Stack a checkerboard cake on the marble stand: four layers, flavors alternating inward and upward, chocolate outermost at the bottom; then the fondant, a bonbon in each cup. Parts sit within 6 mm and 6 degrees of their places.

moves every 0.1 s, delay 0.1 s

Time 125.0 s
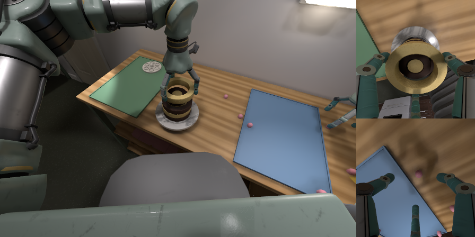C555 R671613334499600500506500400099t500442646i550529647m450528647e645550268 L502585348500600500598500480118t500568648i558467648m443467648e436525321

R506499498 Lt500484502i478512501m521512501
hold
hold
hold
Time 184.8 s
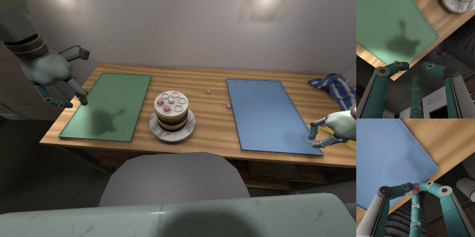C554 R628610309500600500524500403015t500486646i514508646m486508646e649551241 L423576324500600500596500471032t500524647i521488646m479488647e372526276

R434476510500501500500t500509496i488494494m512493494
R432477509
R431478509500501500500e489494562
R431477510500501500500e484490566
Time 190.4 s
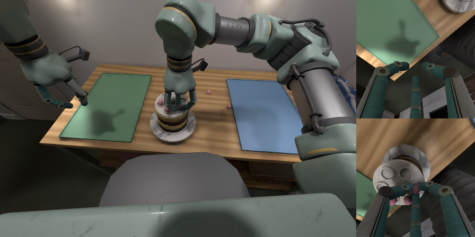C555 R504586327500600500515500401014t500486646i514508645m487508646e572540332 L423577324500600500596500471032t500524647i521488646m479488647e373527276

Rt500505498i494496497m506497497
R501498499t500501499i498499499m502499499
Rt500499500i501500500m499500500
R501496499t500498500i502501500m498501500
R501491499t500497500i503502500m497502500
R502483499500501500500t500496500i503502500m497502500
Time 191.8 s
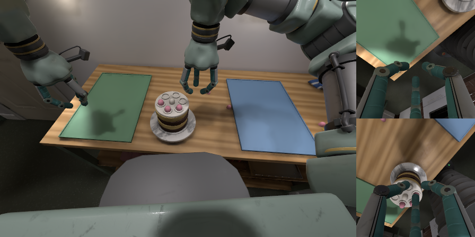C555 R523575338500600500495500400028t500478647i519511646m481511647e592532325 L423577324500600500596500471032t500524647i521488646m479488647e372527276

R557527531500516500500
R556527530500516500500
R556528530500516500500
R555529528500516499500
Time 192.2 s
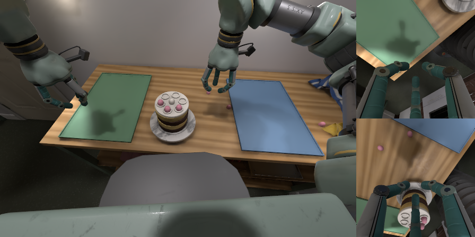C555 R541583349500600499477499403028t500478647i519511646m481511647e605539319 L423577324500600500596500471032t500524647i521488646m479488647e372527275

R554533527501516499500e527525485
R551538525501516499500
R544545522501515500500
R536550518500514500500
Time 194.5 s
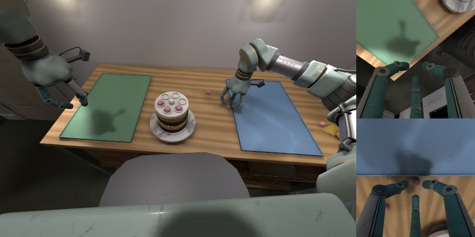C555 R567622363500600500445500417034t500475647i522513646m478512647e616562313 L423577324500600500596500471032t500524647i521488646m479488647e372527276

R500516499
hold
hold
hold
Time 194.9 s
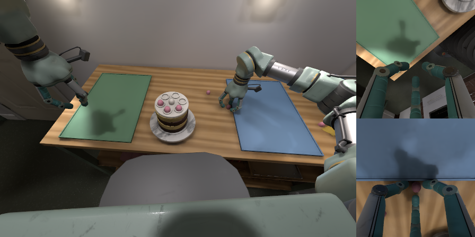C555 R567626363500600500445500417034t500475647i522513646m478513647e616564312 L423577324500600500596500471032t500524647i521488646m479488647e372527276

hold
Rt500509500i493496500m508495500
Rt500512500i490494500m510494500
R500495499t500509499i493495500m505497499
R500488498t500511495i487492494m514492493
R499474498500501500500t500517490i478487486m523487485
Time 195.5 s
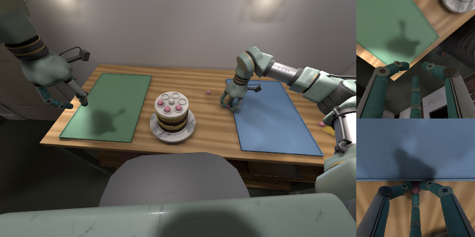C555 R567626363500600500445500417018t500484647i515509647m485509647e616564312 L423577324500600500596500471032t500524647i521488646m479488647e372527275

R497458497500502500500t500518490i477486484m524486484
R491445494500504500500t500515492i480488487m519489488
R483438491500505500500t500512494i483491490m516491491
R472438486500505500500
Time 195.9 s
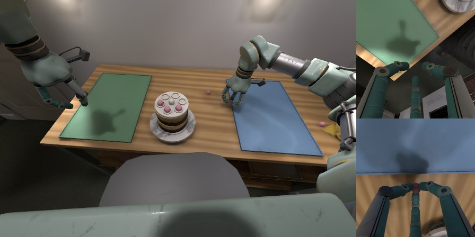C555 R565612362500600500442500418014t500486646i514508646m487507646e615556313 L423577323500600500596500471032t500524647i521488646m479488647e372527275

R462440483500506500500
R454445480500506500500
R450450478500507500500
R447456476499507500500
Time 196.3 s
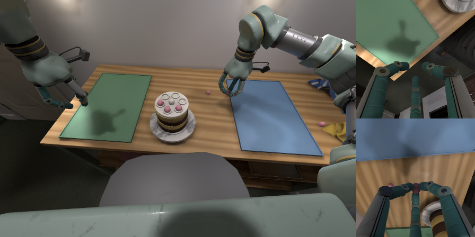C555 R553593357500600500437500422014t500486646i514508646m487507646e609546318 L423577324500600500596500471032t500524647i521488646m479488647e372527276

R444461474499507500500
R442464473500507500500
R440465472500506500500
R440467471500506500500
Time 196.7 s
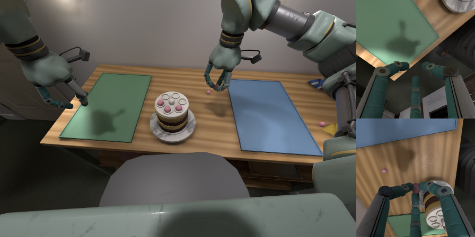C555 R535581349500600500431500428014t500486646i514508646m487507646e596539324 L423577324500600500596500471032t500524647i521488646m479488647e372527275

R439471471500506500500
R443485473500507500500e448497516
R450504478500506500500
R464521484500506501500
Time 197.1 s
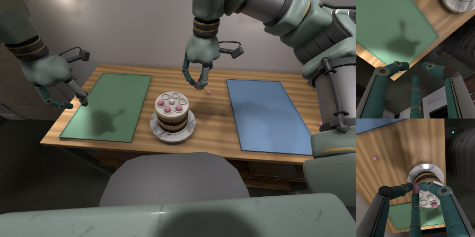C555 R515572340501600501426501433014t500486646i514508646m487507646e579535330 L423577324500600500596500471032t500524647i521488646m479488647e372527276

R479529490500505501500
R492527495500504501500
R498519498t500511495m515491491
R500510499
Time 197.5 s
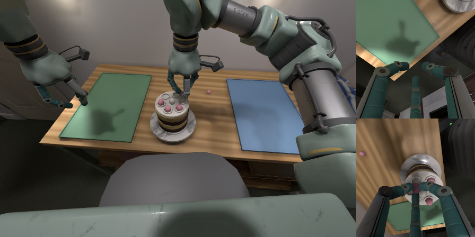C555 R508580336500600500422501437014t500486646i514508646m487507646e574541331 L423577324500600500596500471032t500524647i521488646m479488647e373526276

hold
hold
hold
hold
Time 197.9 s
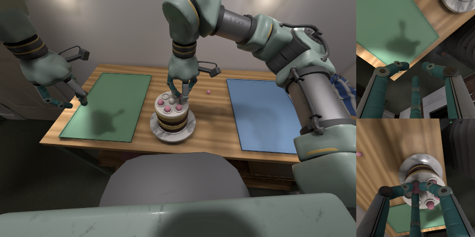C555 R507583337500600500422500437014t500485646i514508646m487507646e574543332 L423577324500600500596500471032t500524647i521488646m479488647e373527275

hold
Ri484491490m515492492
hold
R502499499
hold
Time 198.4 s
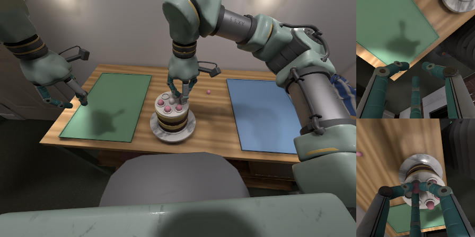C555 R507583337500600500422500437014t500485646i514508646m487507646e574543332 L423577324500600500596500471032t500524647i521488646m479488647e373527275

hold
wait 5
R502500499
R502502498
R502505498
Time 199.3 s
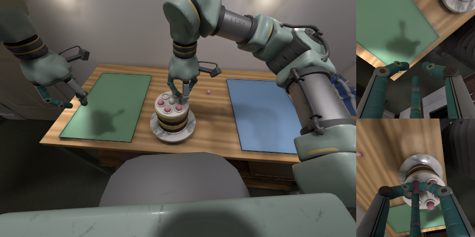C555 R507583337500600500422500437014t500485646i514508646m487507646e574544332 L423577324500600500596500471032t500524647i521488646m479488647e373527275

R502506498
R502507499
R502506499
R501505499
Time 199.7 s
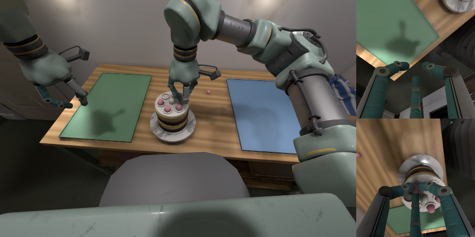C555 R508585336500600500422500437014t500485646i514508646m487507646e575545332 L423577324500600500596500471032t500524647i521488646m479488647e373527275

hold
R501499499t500512494i483491490m516492491
Rt500513494i482490489m517491491
hold
hold
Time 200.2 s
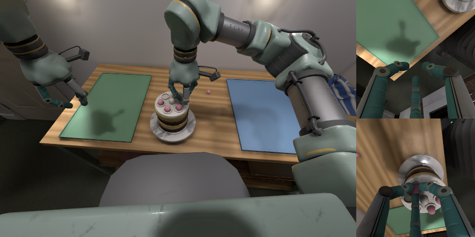C555 R508586336500600500422500437014t500485646i514508646m487507646e575546332 L423577324500600500596500471032t500524647i521488646m479488647e372527276

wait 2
R501498499t500510495i486492492m514493493
Rt500504498i494497497m505497497
R501497499t500499500i501500500m499500500
R501496499t500498500i502501500m498501500
R501490499t500497500i502501500m498502500
R504483499t500496500i503502500m497502500
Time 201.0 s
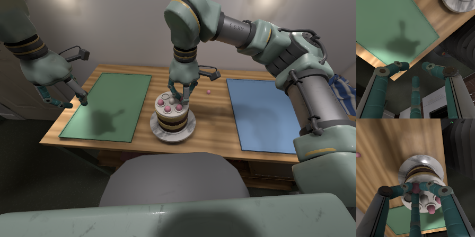C555 R508585336500600500422500437018t500484646i515509646m485508647e575545332 L423577324500600500596500471032t500524647i521488646m479488647e373527275

R514473499t500495500i504502500m496503500
R527469499i503501500
R545476499i502501500
R559490498
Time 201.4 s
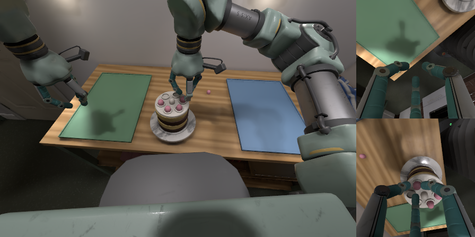C555 R513577337500600500422500437027t500478646i519511646m481511647e581539330 L423577323500600500596500471032t500524647i521488646m479488647e373527275

R569503498
R572510497
R571514498
R568516498
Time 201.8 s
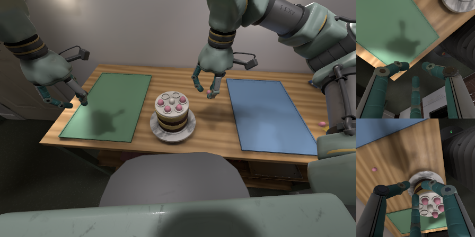C555 R534578337500600501422500437028t500478646i520511646m481511647e602540322 L423577324500600500596500471032t500524647i521488646m479488647e372527275

R568517498
R568517498
R568517499
R567517499
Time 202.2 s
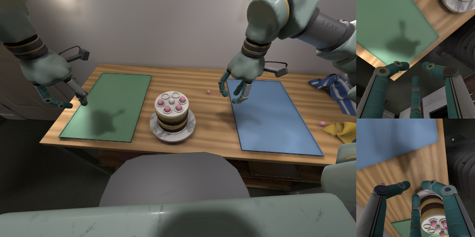C555 R556584337500600500422500437028t500478646i520511646m481511647e621544308 L423577324500600500596500471032t500524647i521488646m479488647e372527275

R567518499
R568518499
R569518500
R569518501
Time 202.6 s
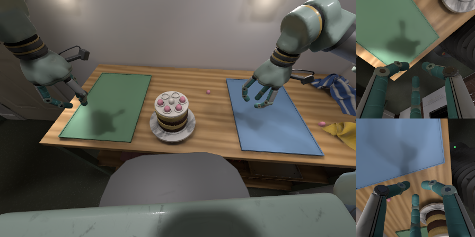C555 R576589337500600500422500437028t500478646i520511646m481511647e631546297 L423577324500600500596500471032t500524647i521488646m479488647e372527276

R569517500
R569517499
R569517497
R570518497
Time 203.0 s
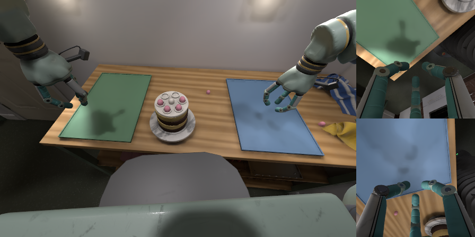C555 R598595338499600500422500437028t500478646i520511646m481511647e640549282 L423577324500600500596500471032t500524647i521488646m479488647e372527276

R569519498
R569519500
R567519500
R566518500
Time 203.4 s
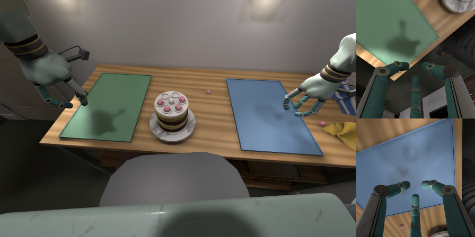C555 R624603338499600500422499437028t500478646i520511646m481511647e645551271 L423577324500600500596500471032t500524647i521488646m479488647e372527276

R567518498
R567517497
R567518497
R564518498
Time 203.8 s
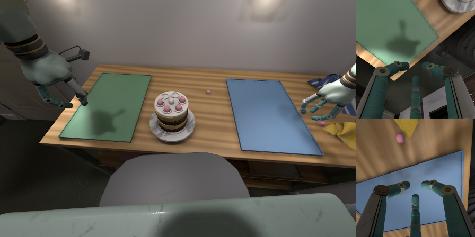C555 R647609338499600500422499437028t500478646i520511646m481511647e646553268 L423577324500600500596500471032t500524647i521488646m479488647e372527276

R558516498
R549512498
R536508498
R524505499
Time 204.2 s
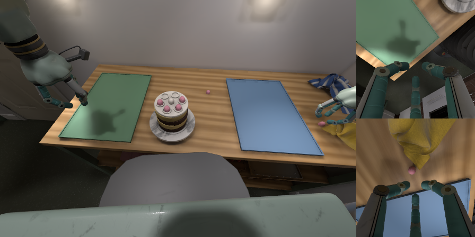C555 R666615338499600500422499437028t500478646i520511646m481511647e645554271 L423577324500600500596500471032t500524647i521488646m479488647e372527276

R513502499
hold
hold
hold
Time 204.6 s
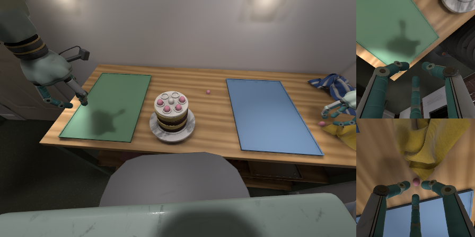C555 R671616338500600500422500437028t500478646i520511646m481511647e644554273 L423577324500600500596500471032t500524647i521488646m479488647e372527276

hold
hold
R498498499
R496497499
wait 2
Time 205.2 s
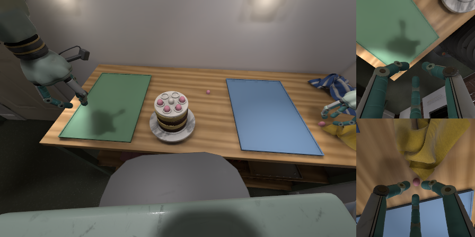C555 R670616338500600500422500437028t500478646i520511646m481511647e644554272 L423577324500600500596500471032t500524647i521488646m479488647e372527276

hold
R498504500t500498500i502501500m498501500
R497511500t500497500
R497518499
R498522498m499501500
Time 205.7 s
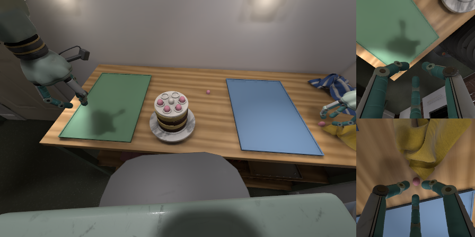C555 R670618339500600500422500437032t500476646i521512646m479512647e644555273 L423577324500600500596500471032t500524647i521488646m479488647e372527276

R498519498
R499514499
hold
R499502499
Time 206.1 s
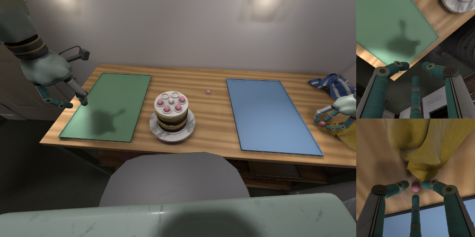C555 R669625338500600500422500437033t500475646i521512646m479512647e644557273 L423577324500600500596500471032t500524647i521488646m479488647e372527276

hold
hold
hold
Rt500504500i497498500m504498500
Rt500510500i492495500m505497500
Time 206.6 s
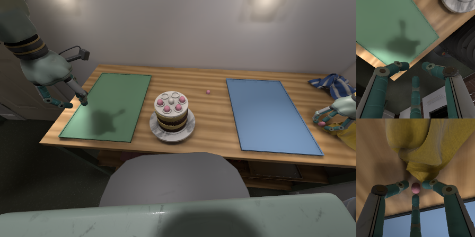C555 R669626338500600500422500437033t500475646i521512646m479512647e644557273 L423577324500600500596500471032t500524647i521488646m479488647e372527276

Rt500504500i495497500
Rt500505500i496498500m505497500
Rt500501500m502499500
Rt500506498i493496497m507496497
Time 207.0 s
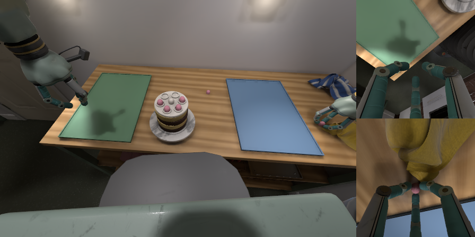C555 R669626338500600500422500437021t500482646i516509646m483510647e644557273 L423577324500600500596500471032t500524647i521488646m479488647e372527276

Rt500512494i485492492m514492491
Rt500515493i482490490m518490489
R499497499t500513494i484491491m516491491
R499490499m515491491
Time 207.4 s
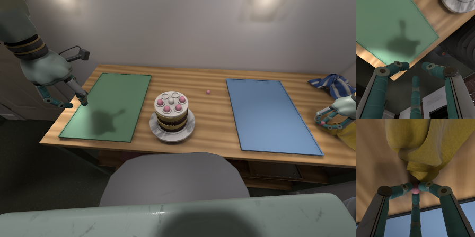C555 R669626338500600500422500437014t500485645i513508645m487508645e644557273 L423577324500600500596500471032t500524647i521488646m479488647e372527276

R497481500
R485469500i485491491
R469462501i486491491m514491492
R452461501
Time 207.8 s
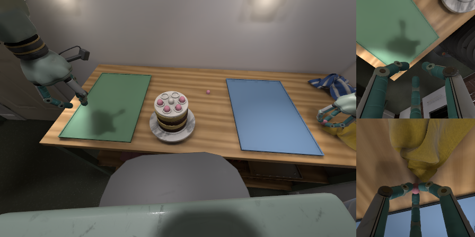C555 R668621339500600500422500437014t500485646i513508645m487508645e644556272 L423577324500600500596500471032t500524647i521488646m479488647e372527276

R441465501t500511495i486491492
R433471501500499500500m513492492
R430475501
R429477501i487492492m513492493
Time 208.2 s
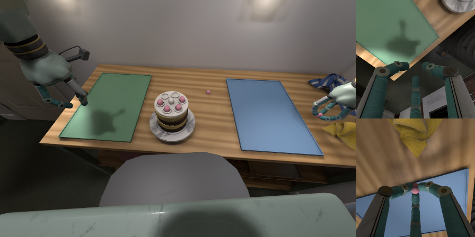C555 R651610339500600501422501437014t500485646i513507645m487508645e646553268 L423577324500600500596500471032t500524647i521488646m479488647e372527276

R429478501499499501500
R429479502e493494520 Le501499501
R430480502i488492493m512493494
R430480503500499500500
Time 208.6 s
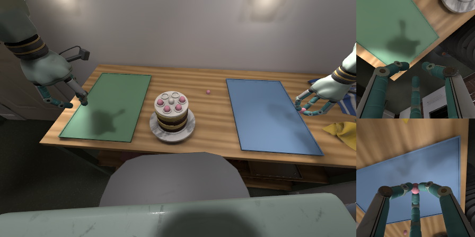C555 R625602340500600500423500436014t500485646i513507645m487508645e644551273 L423577324500600500596500471032t500524647i521488646m479488647e372526276

R430480503t500510495i488493493
R429478503500498500500m511493494
R428477503
R428478502i489493494
